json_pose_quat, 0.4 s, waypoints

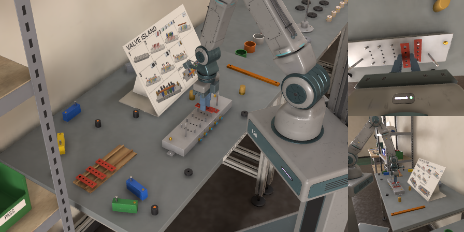R 226 -332 72, 0 0 -100, -82 -58 0, 21. Base. Camera 859 969 1148, -29 -73 -62, -93 36 0
{"arm": {"position": [0.226, -0.332, 0.072], "rotation": [0.000, 0.888, -0.460, 0.000], "gripper": 0.021}, "base": [0.000, 0.000, 0.000]}

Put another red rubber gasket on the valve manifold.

{"arm": {"position": [0.227, -0.332, 0.059], "gripper": 0.000}}
